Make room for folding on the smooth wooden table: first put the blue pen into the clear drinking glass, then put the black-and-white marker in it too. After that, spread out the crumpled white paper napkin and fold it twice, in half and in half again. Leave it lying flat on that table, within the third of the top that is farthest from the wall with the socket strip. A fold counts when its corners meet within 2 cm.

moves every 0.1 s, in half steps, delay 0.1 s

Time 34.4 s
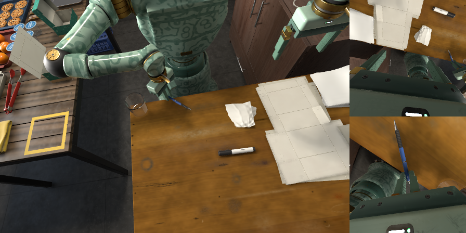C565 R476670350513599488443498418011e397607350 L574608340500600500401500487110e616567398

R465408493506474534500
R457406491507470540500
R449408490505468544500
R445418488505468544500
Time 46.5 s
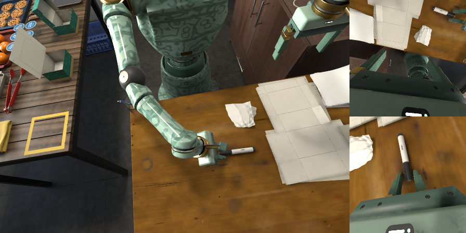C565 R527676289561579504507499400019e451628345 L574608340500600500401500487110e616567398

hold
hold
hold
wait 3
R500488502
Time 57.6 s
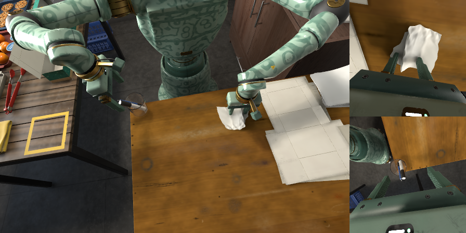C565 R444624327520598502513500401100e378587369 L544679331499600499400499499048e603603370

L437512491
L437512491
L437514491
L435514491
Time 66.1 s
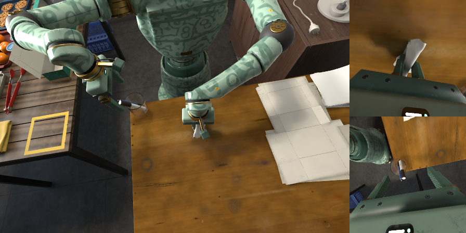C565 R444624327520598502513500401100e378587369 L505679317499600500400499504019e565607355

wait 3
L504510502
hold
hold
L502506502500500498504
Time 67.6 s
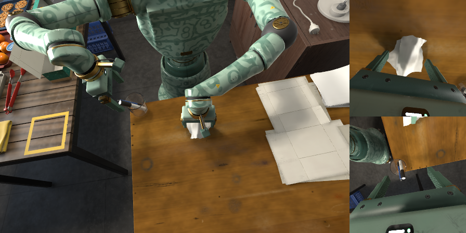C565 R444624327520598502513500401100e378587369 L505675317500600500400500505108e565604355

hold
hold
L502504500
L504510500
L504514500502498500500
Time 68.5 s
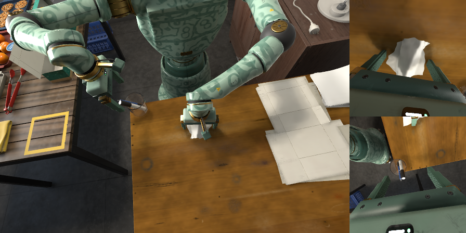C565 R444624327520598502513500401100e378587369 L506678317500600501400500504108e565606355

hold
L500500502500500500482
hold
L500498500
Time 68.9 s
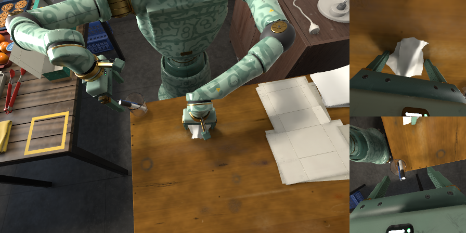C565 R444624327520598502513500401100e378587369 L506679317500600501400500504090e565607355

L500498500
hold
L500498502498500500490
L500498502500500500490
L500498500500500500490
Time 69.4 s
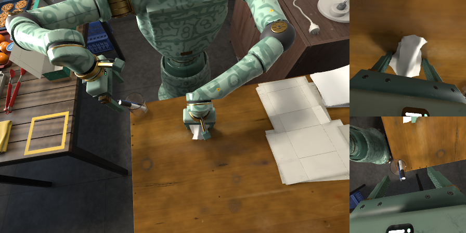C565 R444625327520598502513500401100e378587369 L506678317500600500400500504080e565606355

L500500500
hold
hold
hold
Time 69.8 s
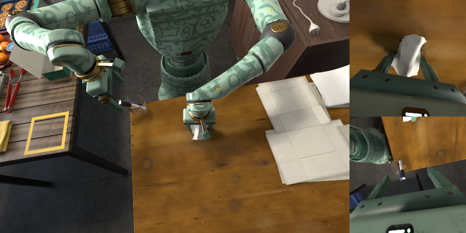C565 R444625327520598502513500401100e378587369 L506679317500600500400500504070e565606355

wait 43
L500498502500500500490
L500498502500500500490
L500498500500500500490
hold
hold
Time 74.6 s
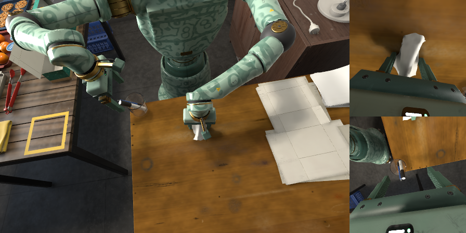C565 R444625327520598502513500401100e378587369 L506678317500600500400500504050e565606355

hold
L500500502500500500490
L500498502500500500490
L500498502500500500490
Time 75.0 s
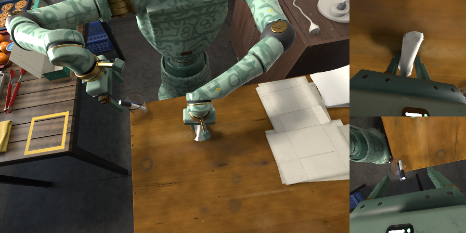C565 R444625327520598502513500401100e378587369 L506678317500600501400500504040e565606355

hold
hold
hold
L500498500500500500490
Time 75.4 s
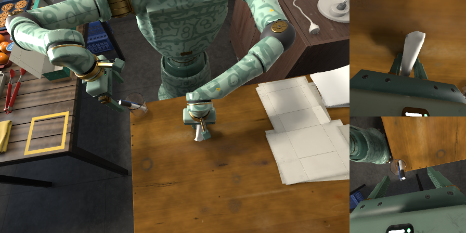C565 R444625327520598502513500401100e378587369 L506678317500600501400500504030e565606355

L500498500500500500490
L500498502500500500490
L500498502500500500490
L500500500500500500495
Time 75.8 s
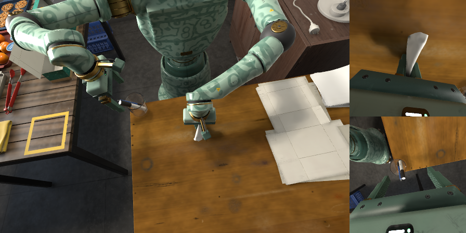C565 R444625327520598502513500401100e378587369 L506678317500600501400500504009e565606355

L500500500500500500495
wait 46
L500498502
hold
hold
hold
L500490500499500508500
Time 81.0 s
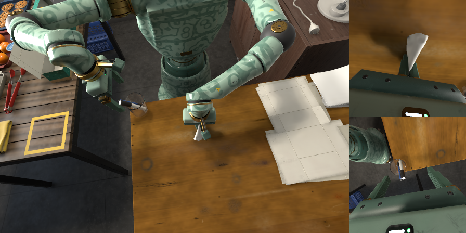C565 R444625327520598502513500401100e378587369 L506678317500600501400500504002e565606355

L498484500499500518500
L496488502503500534500
L496496502503500546500
L498498502504500552500
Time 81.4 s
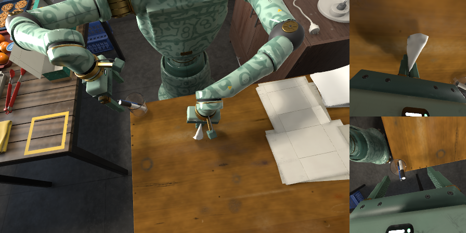C565 R444625327520598502513500401100e378587369 L505676317481598501402481504002e572608357

L498498502504500552500
L500500500501500542500
L502502500500500530511
L506500502501500516500
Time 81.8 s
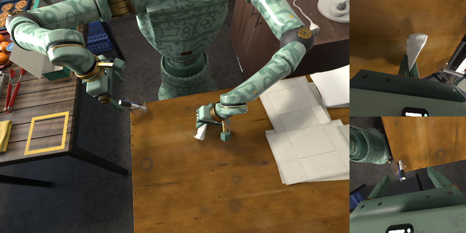C565 R444625327520598502513500401100e378587369 L505676317450586503414450504005e586619362

L514496501500500504521
L524492500
L536494499500498500521
L536488497
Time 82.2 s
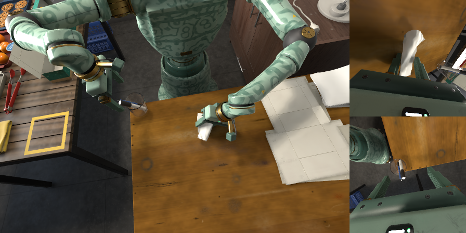C565 R444624327520598502513500401100e378587369 L509673317445584502416445504054e592621365

L544494499502500498500
R500498500 L548494498
L554492498
L554488498
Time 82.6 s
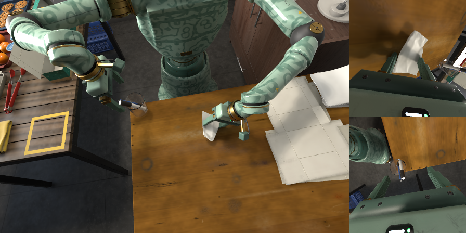C565 R444624326520598502513500401100e378587369 L519673316446584503416446503056e596620368

L548482498
L530472500500500500500
L514468501
L506478502
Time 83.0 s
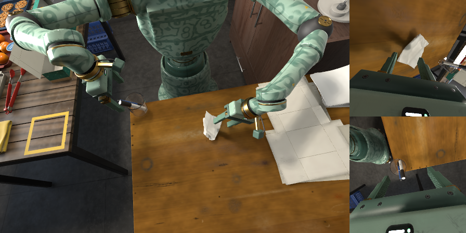C565 R444624327520598502513500401100e378587369 L527668316446584502416446503056e602618371

hold
hold
hold
hold
L496498500502492498503
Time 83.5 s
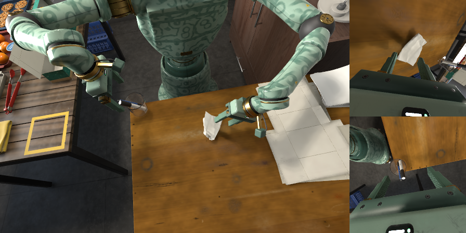C565 R444624327520598502513500401100e378587369 L528666316446584503416446503056e603617371

L494496500506480494506
L490492501509466489500e498470494
L486488501511454485503
L484488501513448483500
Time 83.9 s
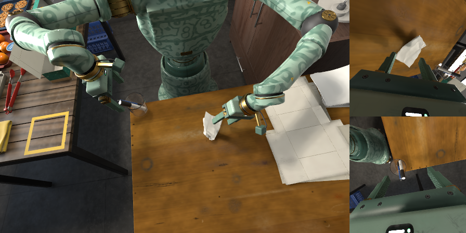C565 R444624327520598502513500401100e378587369 L526665316453588496414453479065e602611370

L484488501515446483505
L486488501515446481500
L486488503515446481500
L486492503515444483500
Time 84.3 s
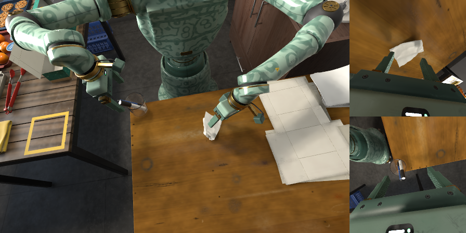C565 R444624327520598502513500401100e378587369 L522663316468594490426469441070e596601366

L484496505515444483500
L484500505515444483500
L484502505515446481500
L484502505515446481500
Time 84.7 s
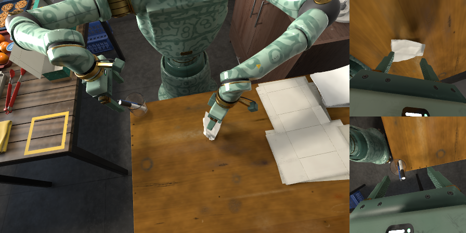C565 R444624327520598502513500401100e378587369 L519663317485598492455486412070e586593361

L484504505513446483500
L486508507511452485500
L488512507511458487500
L492520505507472491500
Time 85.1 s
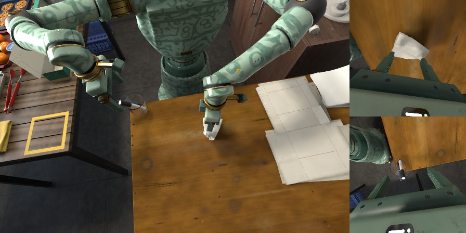C565 R444624327520598502513500401100e378587369 L516665318498600499490499401070e574589358

L496526502504488496500
L500528502
L500526502
L500524502498500500500
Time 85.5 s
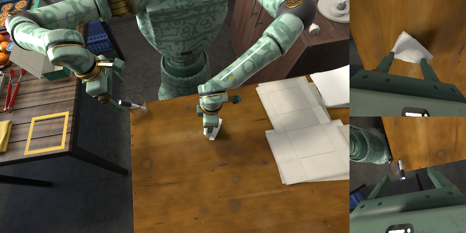C565 R444624327520598502513500401100e378587369 L515671318500600501495501400070e571592357

L500522502
L500522502
L500520500500500500500
L500514500
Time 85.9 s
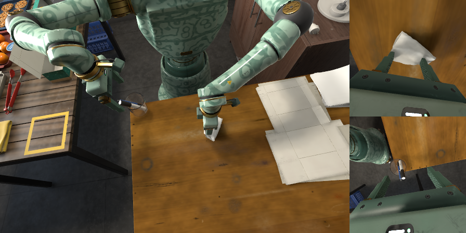C565 R444624327520598502513500401100e378587369 L515676318500600500496500400070e571594357

L500508502
L500504502
hold
hold
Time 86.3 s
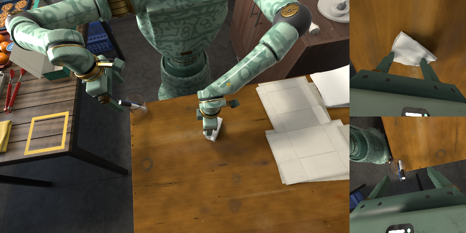C565 R444624327520598502513500401100e378587369 L515678318500600500496500400070e570596357

hold
L500500500
L500504500
L500506502
L500504502
L500504502
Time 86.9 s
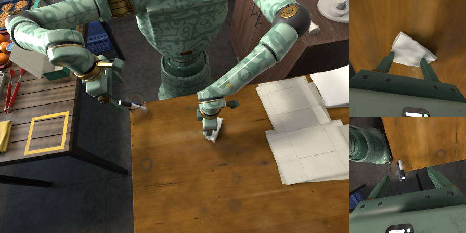C565 R444624327520598502513500401100e378587369 L515679318500600500496500400070e570596357

hold
hold
L496504502
L494504502
L492504503
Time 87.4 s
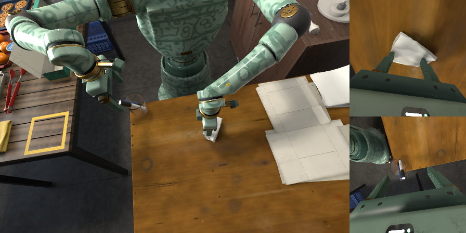C565 R444624327520598502513500401100e378587369 L515679318500600500496500400070e570596357

L492504503
L492504503
L492504503
hold
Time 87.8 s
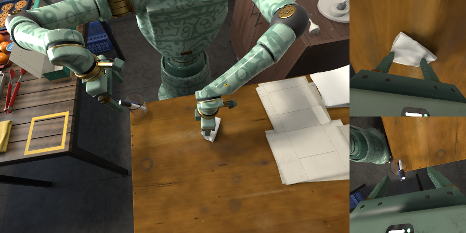C565 R444624327520598502513500401100e378587369 L513679318500600500496500400070e569596356

hold
L498504502
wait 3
R504500500502500498500
R512506501504500494500
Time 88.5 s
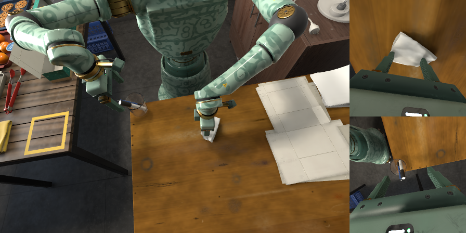C565 R444624327520598502513500401100e378587369 L513679318500600500496500400070e568596356

R530518500505500488500
R550528498508500479500e507512487
R566534495512500469500e511516483
R577540490511502463500e513520481
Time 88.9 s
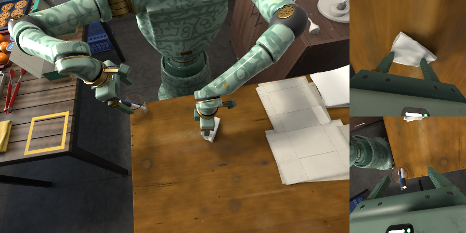C565 R453629326532594508513504401100e379589367 L513679318500600500496500400070e568596356

R585544484507506459500e513526481
R586544476505508458500e513530481
R580544470501510458500e511532483
R569542463497514462500e511532485
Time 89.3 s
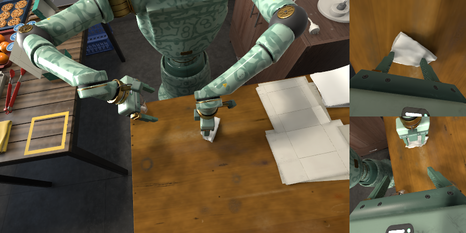C565 R471639322559580512511507401100e383594362 L513679318500600500496500400070e568596356

R557538464494516468500e513530485
R544534467492516475500e507526491
R530526474493514480500e506522494
R517516483495508488500e504514496
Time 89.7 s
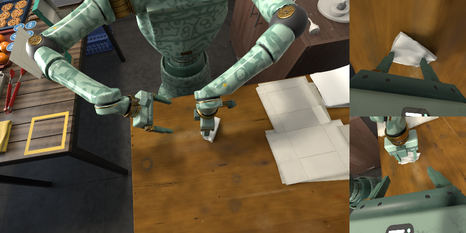C565 R483647314575566502501502400100e386600359 L513679318500600500496500400069e568596356

R507508491498504494500e502506498
hold
hold
R500500502500500500491
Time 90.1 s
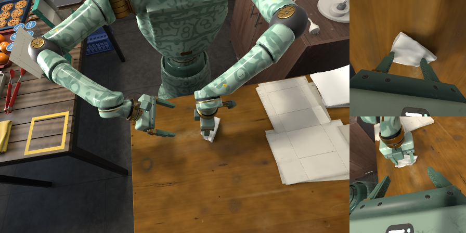C565 R484649313578563499499500400100e386602358 L513679318500600500496500400070e568596356

R504506504 L498500502
R512514505500500500475 L498492502502500500497
R521526508 L498480502502500504500
R529536512500500500473 L498470502501502510500
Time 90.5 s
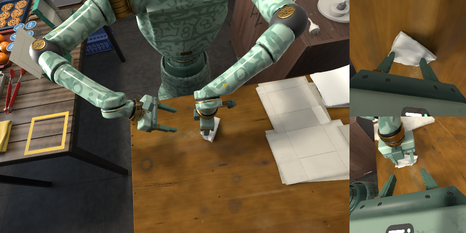C565 R486651313578563499499500400065e387603358 L512678318500600500496500400067e568596356

R533542514 L498468502501502518500
R535544515500500500475 L496466500502502528496
R535544513 L492468501503504534500
R535544513498502500488 L492472501505504536500
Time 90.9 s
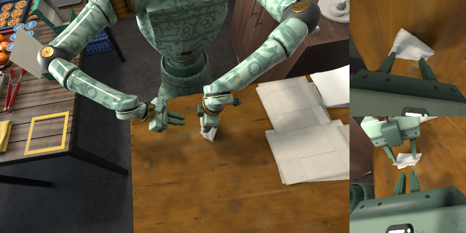C565 R494662316578563499499500400013e392608353 L511669318480598502493500400063e579596359

R529542510e525514484 L494478500504502528500
R523538506500500500500e521514488 L498486500501500518500
R516534505e517516491 L498492500
R512530503e514516493
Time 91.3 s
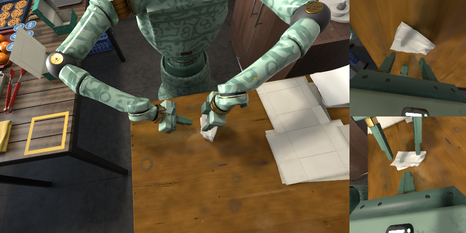C565 R500671318578563499499500400000e397612351 L511666318466594503493501400063e585599360

R506522500
R504512500
R502504502
L500500502
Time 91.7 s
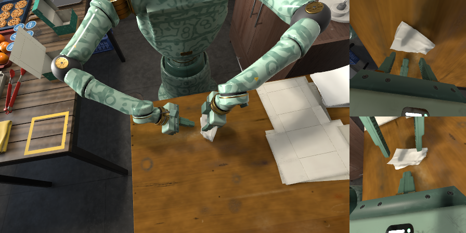C565 R501675318578563499498500400000e399614350 L511666318466594503493501400063e585599360

hold
hold
R502500502 L512502499500508496500
R504500506 L524506494497518490500
R505500508 L537512491495524482500
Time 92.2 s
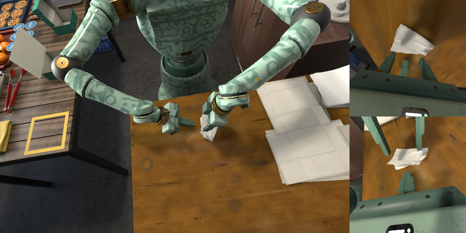C565 R501675319578563499498500400000e399614350 L513667318470595504486500401063e585599360

R507500510 L547514488494530476500
R507500512 L549516486494532476500
R507502512 L543518487495528480500
R507502512 L526520494497518486500
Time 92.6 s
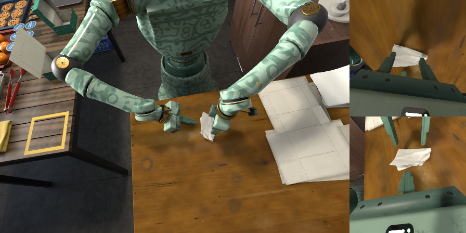C565 R503675320578563499498500400000e399613350 L522670315485599505467500406063e583599360

R507500512 L510522499499508492500
R507500512 L502526502
R509502511 L498526502
R509502511 L496520502
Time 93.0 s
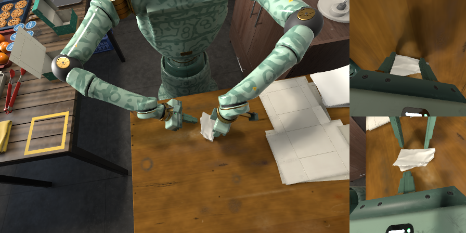C565 R504676322578563499498500400000e400612349 L525676315491599505461501408063e581601359

R507500510 L496514502
R509500507
R512500505 L500502502
R516500501
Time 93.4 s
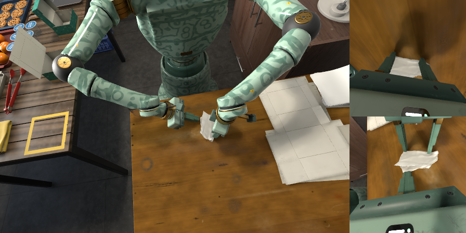C565 R506676324578563499498500400000e402612348 L524678315491599505461501408062e581603359

R516500497
R513500491 L500500500
R513498489
R511498487
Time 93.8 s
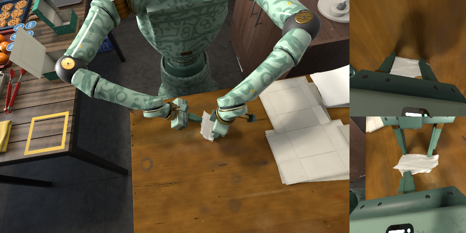C565 R510676323578563499498500400000e405612347 L524678315490599505461501408062e581603359

R509498485
R507498483
R507498483
R505500486
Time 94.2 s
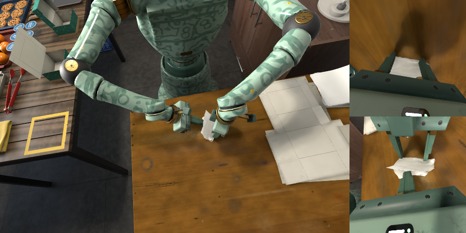C565 R512676319578563499498500400000e408614346 L524678315490599505461501408062e581603359

R503500490e508500497
R502502494
hold
hold
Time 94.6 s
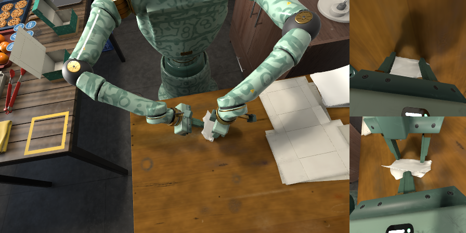C565 R512676317578563499498500400000e409615346 L524678315490599505461501408062e581603359

R500500500
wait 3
L500494502
L502488500
L502478500500498502500
L498470500500496502500
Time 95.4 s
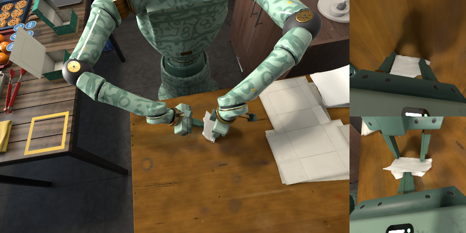C565 R512676317578563499498500400000e409615346 L524677315490599505461501408063e581603359

L492464503500490506500
L484462505503484512500
L477464508505478518500
L467468510505474520500
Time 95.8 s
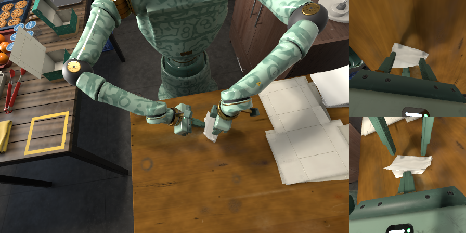C565 R512676317578563499498500400000e409615346 L522669315483598505470500405063e583599360

L465478513505472520500
L465488513503476518500
L473496508503484514500
L482500505503490508500
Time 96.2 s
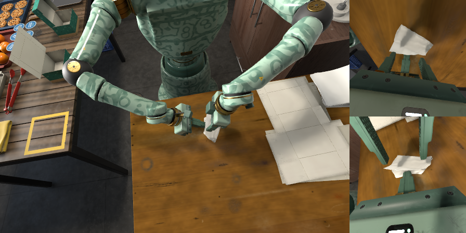C565 R512676317578563499498500400000e409615346 L514665318468595504490500401063e586598361

L490500505500494504500
hold
hold
hold
